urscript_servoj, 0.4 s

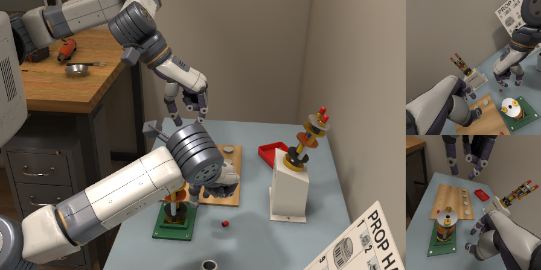R joints 62 35 -44 78 90 -84 -23, 601 -151 933, -22 14 -97, 49 87 1, 12, tips 15 28 125, 15 66 125, 7 43 74, -10 40 66, -21 39 59. L joints 107 14 -92 96 69 -86 83, 561 -40 1046, 2 0 -100, -100 0 -2, 13, tips 15 -27 124, 15 -66 125, 6 -44 74, -10 -41 66, -22 -39 59. Torso joints 629. Base. Camera 677 -840 1475, -9 86 -50, 99 11 1
servoj([1.0879, 0.6022, -0.7695, 1.3686, 1.5687, -1.4655, -0.3955]) # right
rq_move(223) # right
set_thumb([0.015, 0.028, 0.125]) # right
set_index([0.015, 0.066, 0.125]) # right
set_middle([0.007, 0.043, 0.074]) # right
set_ring([-0.010, 0.040, 0.066]) # right
set_little([-0.021, 0.039, 0.059]) # right
servoj([1.8752, 0.2477, -1.6000, 1.6825, 1.2091, -1.4947, 1.4499]) # left
rq_move(222) # left
set_thumb([0.015, -0.027, 0.124]) # left
set_index([0.015, -0.066, 0.125]) # left
set_middle([0.006, -0.044, 0.074]) # left
set_ring([-0.010, -0.041, 0.066]) # left
set_little([-0.022, -0.039, 0.059]) # left
set_torso([0.629])
set_base([0.000, 0.000, 0.0000])

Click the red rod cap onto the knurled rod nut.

servoj([0.9728, 0.6967, -0.6848, 1.4806, 1.5968, -1.3541, -0.0311]) # right
set_thumb([0.015, 0.028, 0.124]) # right
set_thumb([0.016, -0.028, 0.124]) # left
set_middle([0.006, -0.043, 0.074]) # left
set_little([-0.021, -0.039, 0.059]) # left
